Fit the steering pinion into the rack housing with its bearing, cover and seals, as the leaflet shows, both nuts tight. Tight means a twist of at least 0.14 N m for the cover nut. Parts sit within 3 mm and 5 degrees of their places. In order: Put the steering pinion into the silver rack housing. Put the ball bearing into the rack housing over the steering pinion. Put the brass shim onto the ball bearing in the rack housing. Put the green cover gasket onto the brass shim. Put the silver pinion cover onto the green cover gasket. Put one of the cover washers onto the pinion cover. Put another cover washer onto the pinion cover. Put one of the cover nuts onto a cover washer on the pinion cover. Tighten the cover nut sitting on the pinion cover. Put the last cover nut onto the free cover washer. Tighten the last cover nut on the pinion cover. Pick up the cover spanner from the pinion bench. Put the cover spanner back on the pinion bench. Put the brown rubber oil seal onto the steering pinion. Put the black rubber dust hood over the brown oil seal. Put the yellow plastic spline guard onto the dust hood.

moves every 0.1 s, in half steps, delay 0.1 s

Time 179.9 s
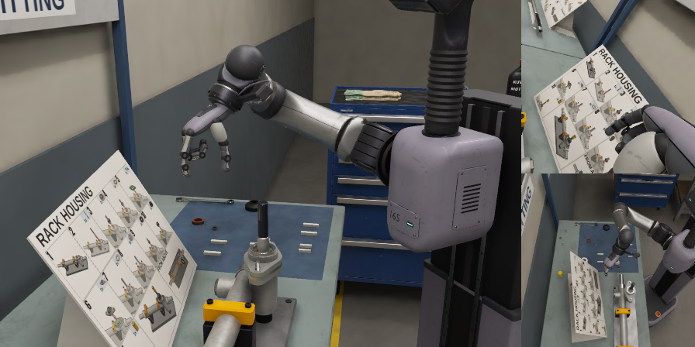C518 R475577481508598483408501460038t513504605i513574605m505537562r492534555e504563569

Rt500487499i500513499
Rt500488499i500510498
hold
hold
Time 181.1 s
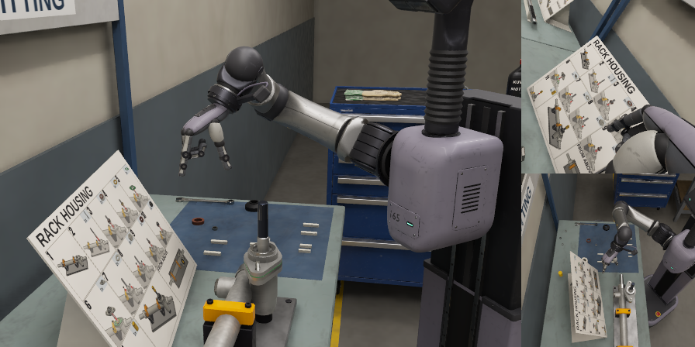C518 R473579489507599485407501463050t512496605i513581606m505537562r492534555e506565573

R480520591512510503500t500502499i500498497m501500500r500499500
R481522599512510505500t500502496i500499496r500500501
R483524605514510505500t500499495i500501493r500500501
R483522605514510505500t500502493i500498493
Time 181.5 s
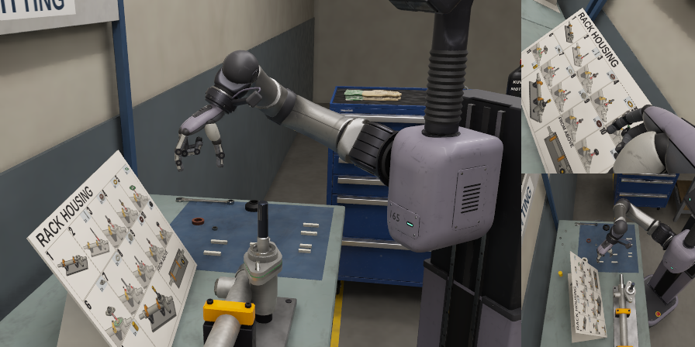C518 R469583506504600492405501468043t513501604i513577603m506536562r492534555e513570583

R481522603514510503500t500503494i500497494
R477524598512510503500t500504494i500496494
R464532589510510503500t500505493i500495494
R450542582506510503500t500505494i500495495
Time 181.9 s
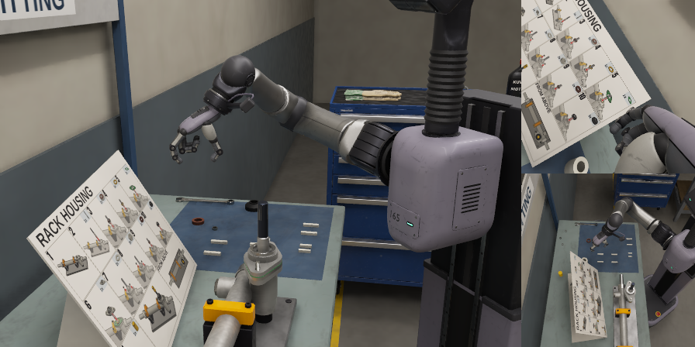C518 R465587526501600499403500474037t513505596i513572595m506537562r492534556e521576591

R441550575504508500500t500505496i500496498
R437552573502508500500t500506498i500496499
R435550572502508500500
R435548572500508500500t500501500i500497500
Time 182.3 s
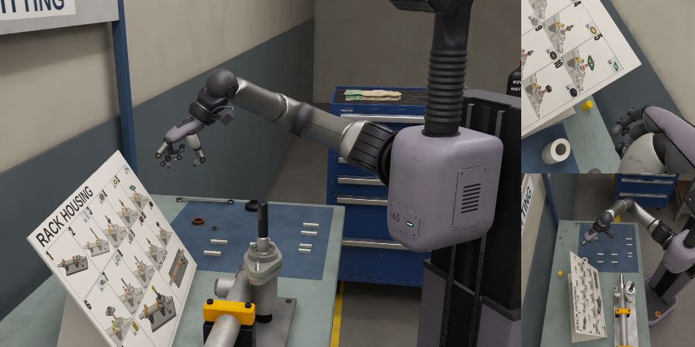C518 R454596540501600501402501479027t513511591i513567591m506537562r492534556e526581595

R435548574500506502500t500502500i500498500
R433550574500506502500t501506499i501494499m500500498r500500498
R433550572500508502500t500503500i500499500m499500500r499500500
R433548570502508500500t501504499i501495499m500500499r500500499
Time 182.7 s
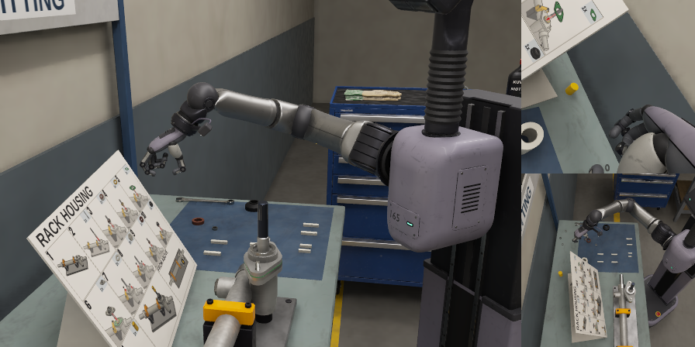C518 R442605554501600500401501483021t513516590i514562591m506537561r492534555e527583596

R436550568502508500500t500499500i500499500m500500501r500500501
R434552566502506502500t500502500i500497500m500500501
R434554568500506502500t500502501
R432556566500506502500i500500501
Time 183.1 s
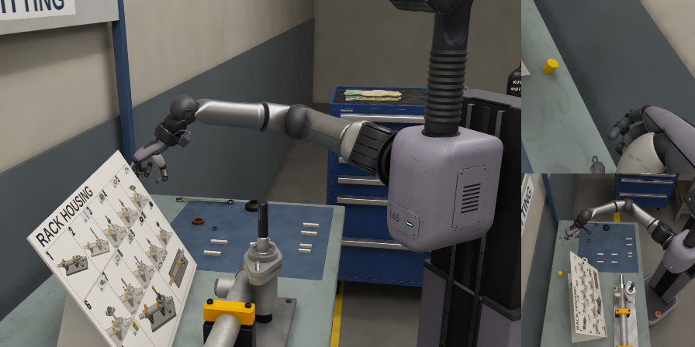C518 R429615567501600501401501488018t513517590i514560591m505536562r491534555e524582594

R435564556t501503499i501496499m500500499r500500499e455502468
R438572543t501501499i500499500m500500501r501500500
R447576531t501504499i501495499m500500499r500500499
R456572524t500500501i499501501m500500501r500500501
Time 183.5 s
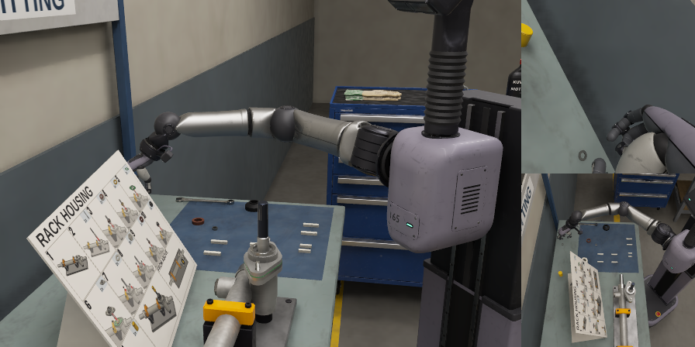C518 R417628577501600500401501490014t514520590i514557591m505536562r492534555e516582588

R471564513
R484556505
R494542499t500499500i500501500
R498530498
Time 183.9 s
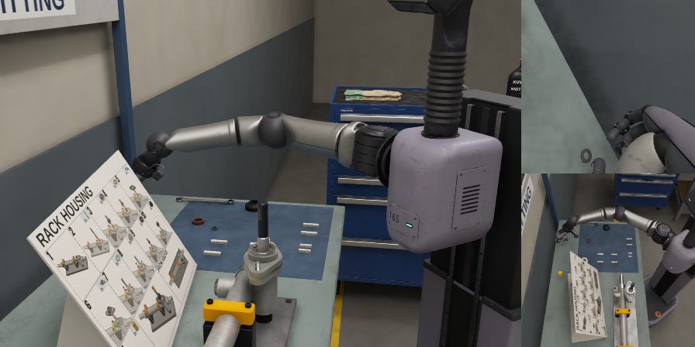C518 R412639580501600501401501490014t514520591i514558592m505536563r492534556e509584581

R500516498
hold
R502500498500502500500
R502498498
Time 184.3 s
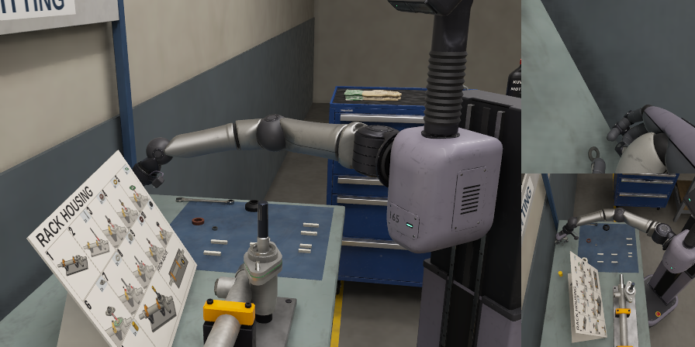C518 R412643580500600501400500490014t514520591i514558592m505536563r492534556e508586580

hold
R502498498
R500504498
R500510498
R500516498
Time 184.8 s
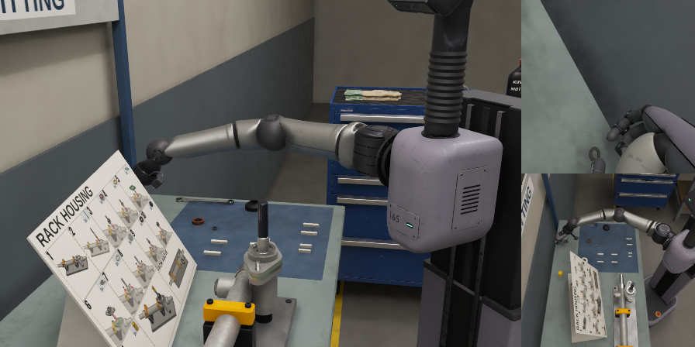C518 R411643580501600501400501491014t514520591i514558592m505536563r492534556e508586580

R502518498
R502514498
R502510498
hold
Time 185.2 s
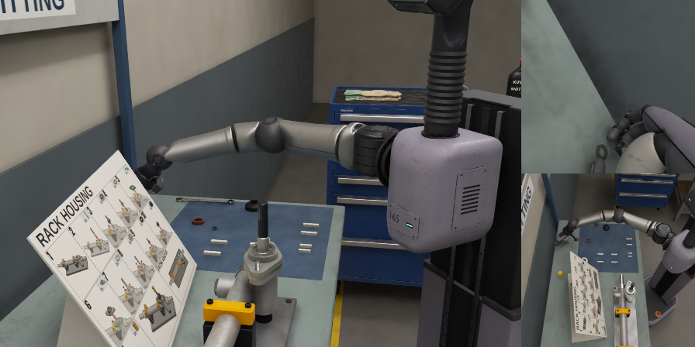C518 R411646580500600501400501491014t514520591i514558591m505536563r492534556e508587579

hold
hold
Rt500504500i500497501
Rt500505500i500496501
Rt501505500i501496501
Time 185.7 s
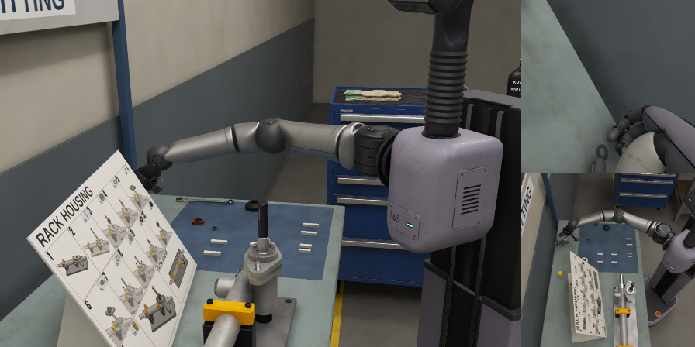C518 R411647580500600500400500491012t514522591i514557591m505536563r492534556e507587579

Ri501495500
Ri500495500
Rt500501500i500496500
Rt500502500i500496501
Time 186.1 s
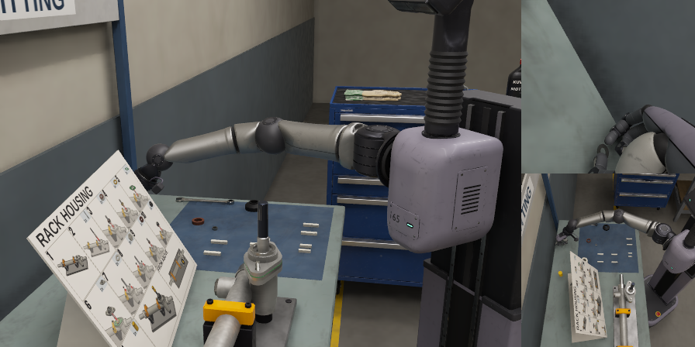C518 R411647580500600500400500491005t515526590i515551591m505536563r492534556e507587579

Rt500503500i500496501
R502500498t500499500i500498501
R502494498t500501499i500499499m500500499r500500499
R504486500t500503498i500497498m500500497r500500497
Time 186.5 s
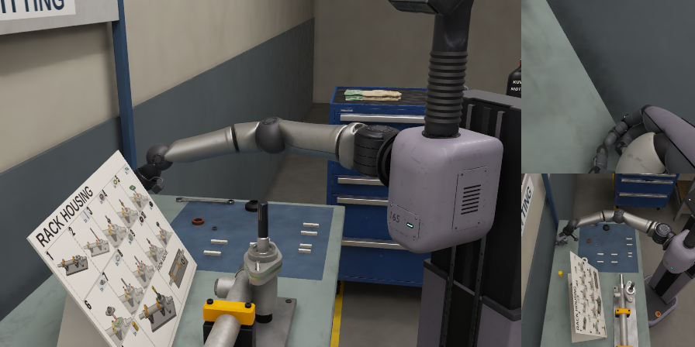C518 R411646580500600500400500491004t515526591i515549592m505536563r492534556e507587579

R502478498
R502474498t501505498i501496498m500500497
R500474496m500500497r500500498
R500476498r500500498
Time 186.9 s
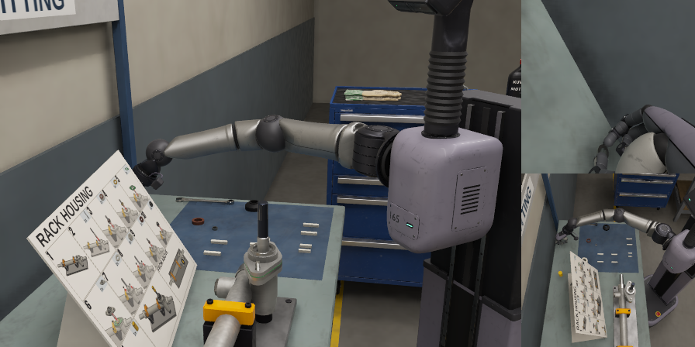C518 R411643580501600501400501491004t515526590i515549591m505537559r492534553e508586580

Rm500500497r500500498
hold
R502496500m500500498r500500498
hold
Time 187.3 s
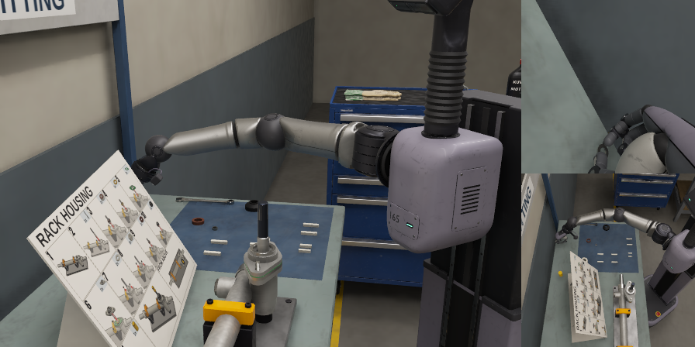C518 R411641580501600501400501491004t515526590i516549591m505537556r492534551e508585580

hold
R505488494500498500500m500501499r500501499
R509476493
R513462489500498500500
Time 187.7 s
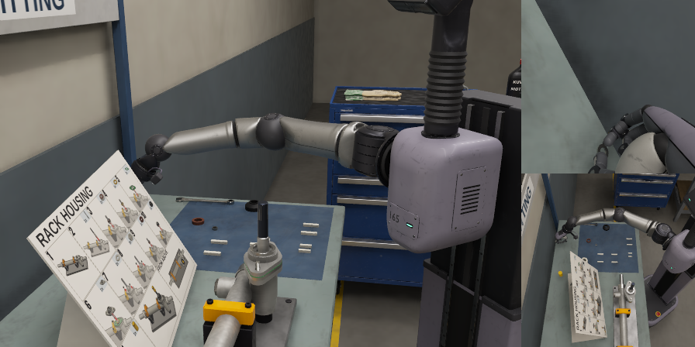C518 R411640579501600500400501490004t515526590i516549591m505537555r492534549e508585580

R517452486500496500500
R520440482e522492524
R524432480500494500500
R530426475500488500500
